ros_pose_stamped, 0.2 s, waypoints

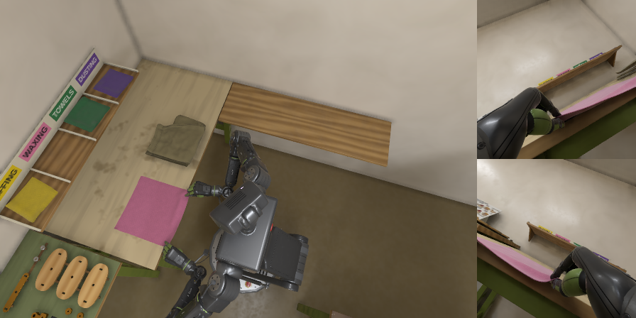R 390 -135 14, 79 33 -52, 52 7 85, 0, tips 9 40 124, 18 50 125, 7 45 62, -10 43 56, -22 42 51. L 390 135 14, 80 -32 -52, -52 7 -85, 0, tips 15 -39 126, 17 -55 127, 7 -45 63, -10 -43 56, -22 -42 51. Base. Camera -4 187 1429, 12 -40 -91, -95 -30 0
right_pose: {position: {x: 0.3903, y: -0.1351, z: 0.0143}, orientation: {x: 0.531, y: 0.690, z: 0.426, w: 0.247}}
right_gripper: {position: 0.0000}
right_thumb: {thumb_x: 0.0094, thumb_y: 0.0401, thumb_z: 0.1244}
right_index: {index_x: 0.0177, index_y: 0.0502, index_z: 0.1254}
right_middle: {middle_x: 0.0066, middle_y: 0.0449, middle_z: 0.0625}
right_ring: {ring_x: -0.0101, ring_y: 0.0426, ring_z: 0.0558}
right_little: {little_x: -0.0216, little_y: 0.0416, little_z: 0.0509}
left_pose: {position: {x: 0.3899, y: 0.1350, z: 0.0144}, orientation: {x: -0.532, y: 0.689, z: -0.424, w: 0.250}}
left_gripper: {position: 0.0000}
left_thumb: {thumb_x: 0.0154, thumb_y: -0.0392, thumb_z: 0.1261}
left_index: {index_x: 0.0171, index_y: -0.0548, index_z: 0.1265}
left_middle: {middle_x: 0.0065, middle_y: -0.0448, middle_z: 0.0627}
left_ring: {ring_x: -0.0099, ring_y: -0.0430, ring_z: 0.0558}
left_little: {little_x: -0.0216, little_y: -0.0416, little_z: 0.0512}
base: {forward: 0.0000, left: 0.0000, turn_left: 0.000}

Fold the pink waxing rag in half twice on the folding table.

right_pose: {position: {x: 0.3906, y: -0.1355, z: 0.0157}, orientation: {x: 0.546, y: 0.694, z: 0.405, w: 0.236}}
right_thumb: {thumb_x: 0.0163, thumb_y: 0.0530, thumb_z: 0.1200}
right_index: {index_x: 0.0192, index_y: 0.0403, index_z: 0.1212}
right_middle: {middle_x: 0.0066, middle_y: 0.0449, middle_z: 0.0624}
right_ring: {ring_x: -0.0107, ring_y: 0.0421, ring_z: 0.0561}
right_little: {little_x: -0.0209, little_y: 0.0407, little_z: 0.0518}
left_pose: {position: {x: 0.3901, y: 0.1351, z: 0.0158}, orientation: {x: -0.546, y: 0.694, z: -0.406, w: 0.234}}
left_thumb: {thumb_x: 0.0166, thumb_y: -0.0565, thumb_z: 0.1205}
left_index: {index_x: 0.0191, index_y: -0.0384, index_z: 0.1204}
left_middle: {middle_x: 0.0065, middle_y: -0.0448, middle_z: 0.0626}
left_ring: {ring_x: -0.0100, ring_y: -0.0433, ring_z: 0.0556}
left_little: {little_x: -0.0212, little_y: -0.0416, little_z: 0.0512}
base: {forward: -0.0002, left: 0.0000, turn_left: 0.000}
